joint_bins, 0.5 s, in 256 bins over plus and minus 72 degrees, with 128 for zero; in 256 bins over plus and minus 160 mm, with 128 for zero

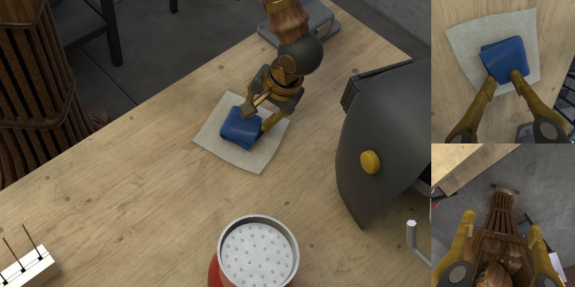R joints 133 5 76 110 129 70 -87, 295 48 1159, 0 0 -100, 0 -100 0, 100. L joints 140 55 -32 79 -12 -51 -77, 285 626 935, -10 -21 -97, -43 -87 23, 29. Torso joints 475. Camera 869 545 1711, -55 0 -83, -6 100 4

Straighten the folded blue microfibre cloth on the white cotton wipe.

128 128 128 128 128 128 128 255 125 129 130 126 128 127 128 74 128
